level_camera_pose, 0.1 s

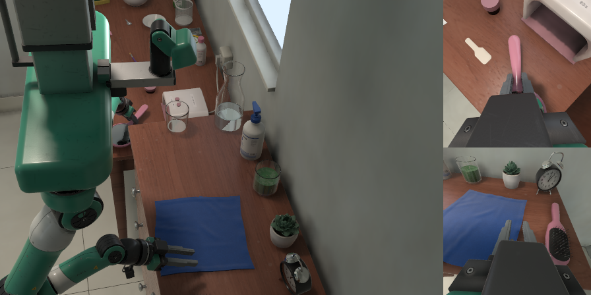R 8 1399 870, 83 50 25, 29 0 -96, 25. L -235 1619 1609, 22 87 43, 89 0 -46, 19. Base. Camera 2420, 5 74 68, 100 -7 0
R502850468583550525529500404025 L441905652522587543589500454019 B500500500

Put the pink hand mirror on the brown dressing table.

L441909652522588542589500454000
